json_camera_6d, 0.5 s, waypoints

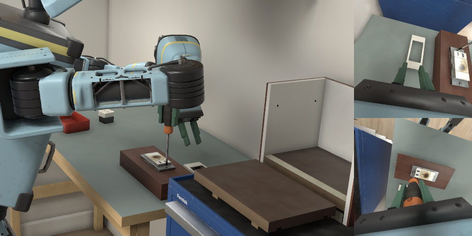R -25 6 1681, -5 95 31, -84 -21 50, 33. L 50 73 1877, 27 92 -29, -87 11 -48, 30. Base. Camera 728, 5 -95 -31
{"right": {"position": [-0.025, 0.006, 1.681], "rotation": [-0.538, 0.239, -0.809, -0.842, -0.207, 0.498], "gripper": 0.033}, "left": {"position": [0.050, 0.073, 1.877], "rotation": [0.408, -0.386, -0.827, -0.871, 0.108, -0.480], "gripper": 0.030}, "base": [0.000, 0.000, 0.000]}

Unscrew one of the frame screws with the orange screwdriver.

{"right": {"position": [-0.025, 0.003, 1.681], "rotation": [-0.996, -0.072, 0.052, 0.071, -0.299, 0.952], "gripper": 0.000}, "left": {"position": [0.050, 0.072, 1.876], "rotation": [0.407, -0.386, -0.828, -0.871, 0.109, -0.480], "gripper": 0.030}, "base": [0.000, 0.000, 0.000]}
